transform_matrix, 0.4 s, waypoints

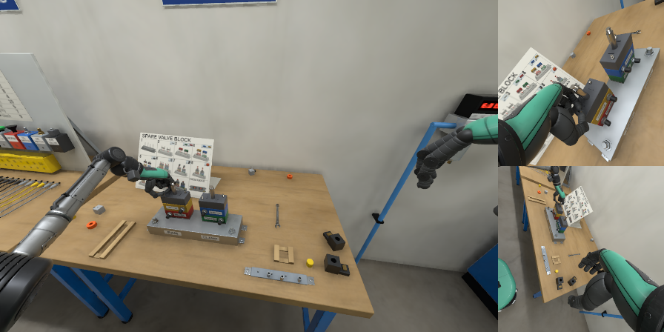R 270 -331 444, -1 0 -100, 87 50 -1, 62, tips 15 8 124, 21 85 125, 4 85 125, -13 85 122, -28 88 109. L 659 249 161, -1 -1 -100, -68 73 0, 0, tips 19 -38 106, 18 -59 108, 7 -44 67, -10 -40 59, -21 -39 53. Base. Camera 116 -10 601, 85 -10 -52, -11 -99 1
right matrix: -0.500 0.866 -0.009 0.270 0.866 0.500 0.002 -0.331 0.006 -0.007 -1.000 0.444; gripper: 0.062; thumb: 0.015 0.008 0.124; index: 0.021 0.085 0.125; middle: 0.004 0.085 0.125; ring: -0.013 0.085 0.122; little: -0.028 0.088 0.109
left matrix: -0.732 -0.682 -0.005 0.659 -0.682 0.732 -0.005 0.249 0.007 0.000 -1.000 0.161; gripper: 0.000; thumb: 0.019 -0.038 0.106; index: 0.018 -0.059 0.108; middle: 0.007 -0.044 0.067; ring: -0.010 -0.040 0.059; little: -0.021 -0.039 0.053
base: 0.000 0.000 0.000

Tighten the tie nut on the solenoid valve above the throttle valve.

right matrix: -0.500 0.866 -0.008 0.269 0.866 0.500 0.002 -0.331 0.006 -0.006 -1.000 0.445; ring: -0.013 0.086 0.122
left matrix: -0.732 -0.682 -0.007 0.658 -0.682 0.732 -0.007 0.247 0.010 0.000 -1.000 0.162; thumb: 0.019 -0.040 0.105; index: 0.019 -0.056 0.107; middle: 0.007 -0.044 0.065; ring: -0.010 -0.041 0.057; little: -0.021 -0.040 0.052
base: 0.000 0.000 -0.001
